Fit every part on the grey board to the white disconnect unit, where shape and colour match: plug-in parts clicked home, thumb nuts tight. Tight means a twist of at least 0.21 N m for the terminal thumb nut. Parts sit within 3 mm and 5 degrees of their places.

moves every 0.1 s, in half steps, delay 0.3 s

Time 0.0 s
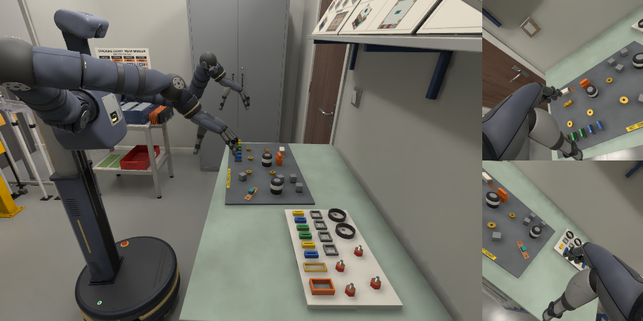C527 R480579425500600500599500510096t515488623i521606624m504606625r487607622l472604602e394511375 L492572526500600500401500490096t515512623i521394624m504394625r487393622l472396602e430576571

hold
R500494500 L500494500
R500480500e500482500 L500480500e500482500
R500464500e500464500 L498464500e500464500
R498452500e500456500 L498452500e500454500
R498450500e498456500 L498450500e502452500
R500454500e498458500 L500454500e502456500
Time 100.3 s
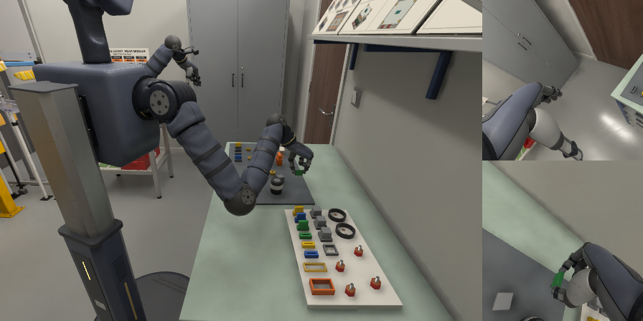C527 R558616458501600500600499500014t515525624i515564625m507545563r490542556l478542551e499603393 L438556573500600500461500408096t515512623i521394624m504394625r487393622l472396602e369561540

R488502398e433494440
R488502398e432490446
R488500398500502500500e431488450
R488502400
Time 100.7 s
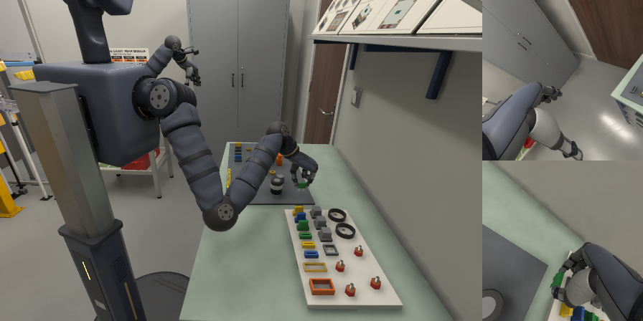C527 R555616435501600500600499500014t515525624i515564625m507545563r490542556l478542551e486602377 L438556573500600500461500408096t515512623i521394624m504394625r487393622l472396602e369561540

R488504400
R489512404
R491522412
R493532436
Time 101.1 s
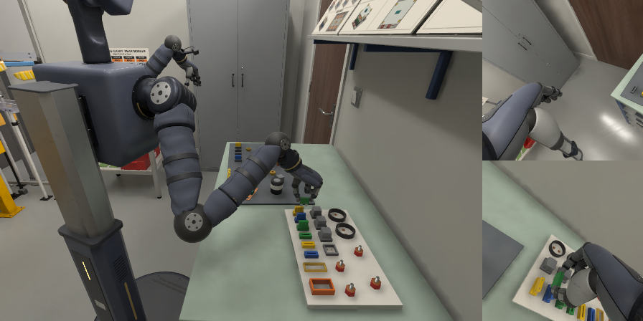C527 R553616413501600500600499499014t515525624i515564625m507545563r490542556l478542551e470600366 L438556573500600500461500408096t515512623i521394624m504394625r487393622l472396602e369561540

R495536466
R497524486
hold
hold
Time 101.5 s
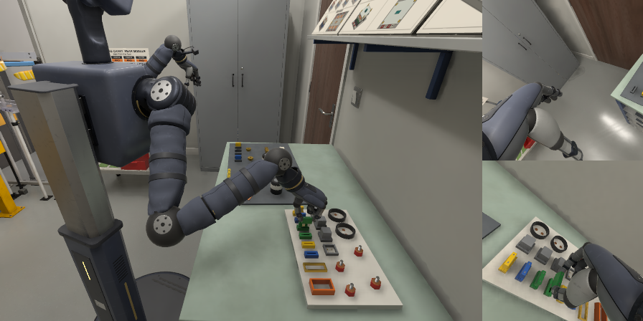C527 R551621394501600500600499499014t515525624i515564625m507545563r490542556l478542551e457598361 L438556573500600500461500408096t515512623i521394624m504394625r487393622l472396602e369561540

hold
R500502502
R502504502
R502508500
R500512500
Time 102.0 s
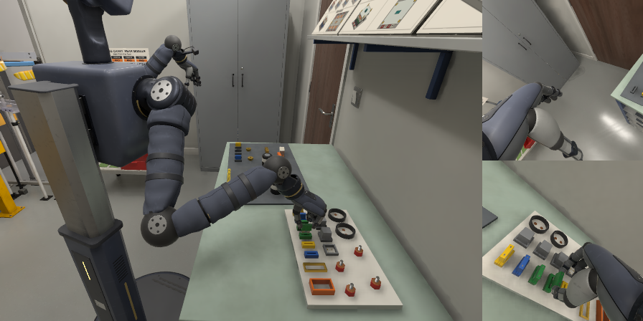C527 R551624392501600500600499499014t515525624i515564625m507545563r490542556l478542551e455598361 L438556573500600500461500408096t515512623i521394624m504394625r487393622l472396602e369561540

hold
hold
R500502500
hold
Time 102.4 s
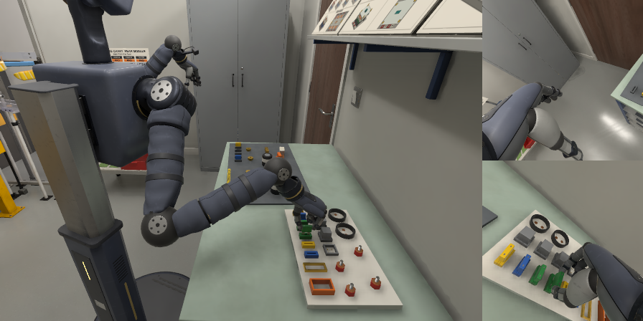C527 R551626392501600500600499499014t515525624i515564625m507545563r490542556l478542551e455598362 L438556573500600500461500408096t515512623i521394624m504394625r487393622l472396602e369561540

R500502500t503522494i503480493
R500510500t504532488i505470487l500500501
R500520500t504535486i506468485
R500524500t504535486i506467485
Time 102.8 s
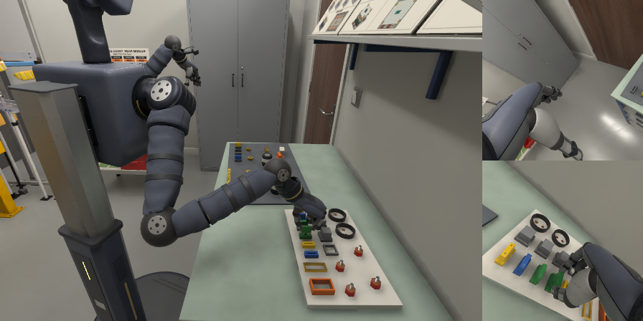C527 R551626392501600500600499499014t515525624i515564625m507545563r490542556l478542551e455599362 L438556573500600500461500408096t515512623i521394624m504394625r487393622l472396602e369561540

R500524500i505467484r499501500l501500500
hold
R502514500
R502506500
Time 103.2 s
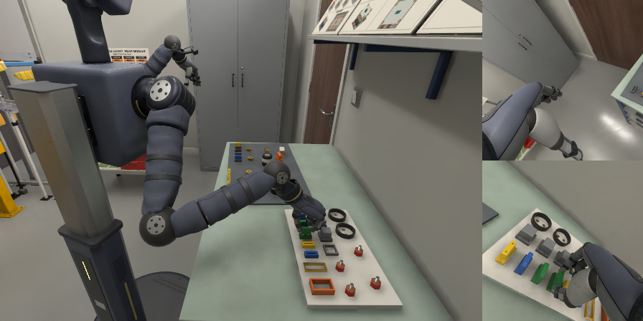C527 R551628393501600500600499499013t515527624i516564625m507545563r490542556l478542551e454599362 L438556573500600500461500408096t515512623i521394624m504394625r487393622l472396602e369561540

R502500500
R502496500
R502494500
hold
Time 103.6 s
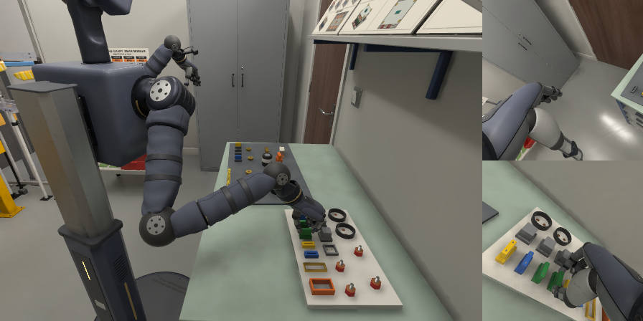C527 R551628392501600500600499499013t515526624i516564625m507545563r490543556l478542551e454599363 L438556573500600500461500408096t515512623i521394624m504394625r487393622l472396602e369561540

Rt506535486
hold
hold
R500498502t502519495i502482494
Rt499500500i499500500
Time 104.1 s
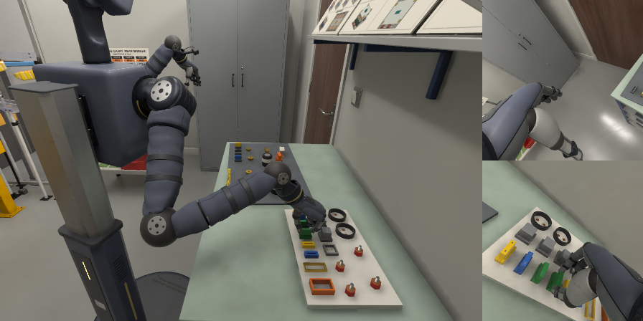C527 R551628392500600500600500498013t515526624i516563625m507545563r490543556l478542551e454599362 L438556573500600500461500408096t515512623i521394624m504394625r487393622l472396602e369561540

Rt500499500i500501500
R500496502t500498500i500503500
R502478512t501497500i501503500
R503460526t500494500i500508500m500499503r500499502l500499501
R509458557t501493500i500508500m500499506r500500504l501498505
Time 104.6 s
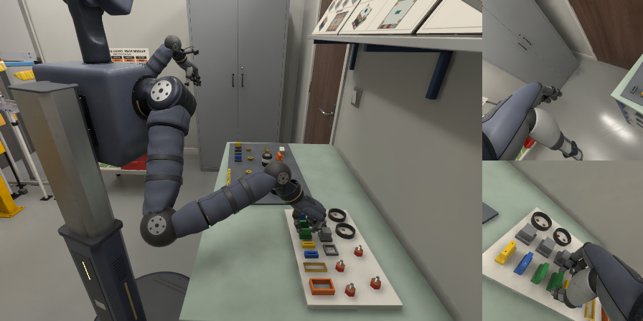C527 R551628392501600500600499499017t514523625i516565626m507545563r490543556l478542551e454599362 L438556573500600500461500408096t515512623i521394624m504394625r487393622l472396602e369561540

R513468587t500496500r500499504l500499503
R516482601t500499500i499503500m499500506l501498504e575512530
R517492605t500501500m499500505r501497504l501498503e574512536
R517496605m500499505e574514546
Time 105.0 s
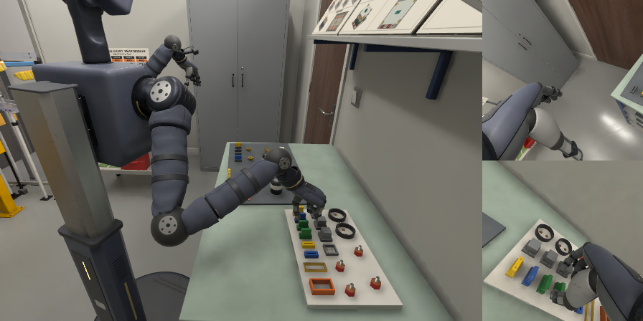C527 R553620405501600500600499499027t515517625i516574626m507544568r490542560l478540555e464600365 L438556573500600500461500408096t515512623i521394624m504394625r487393622l472396602e369561540

R517498605t500501500r500499504l500500502e574512553
R517500605r500500502e570508557
R517500605r500500502l500500501e569506562
R517498605r500500501l500500501e566502566
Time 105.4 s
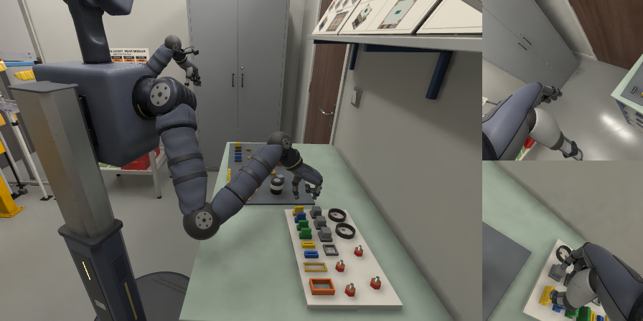C527 R556619425501600500600499498027t515517625i515575626m506543573r491540563l479538558e476603372 L438556573500600500461500408096t515512623i521394624m504394625r487393622l472396602e369561540

R517498605
R517498605502498500500
R515498605
R511498606
